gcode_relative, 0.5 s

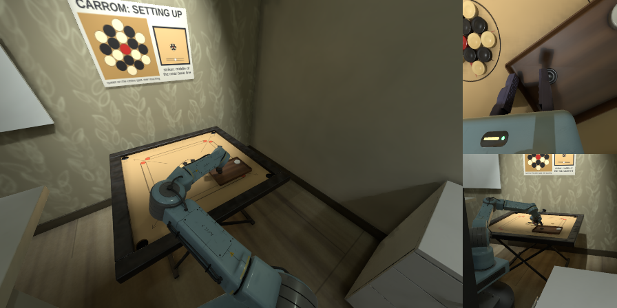R 720 -33 546, 60 -9 -80, -16 -99 -1, 37. Base. Camera 22 152 1128, 77 -30 -56, -36 -93 0

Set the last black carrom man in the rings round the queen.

G91 G1 X-9.3 Y-24.1 Z-6.8
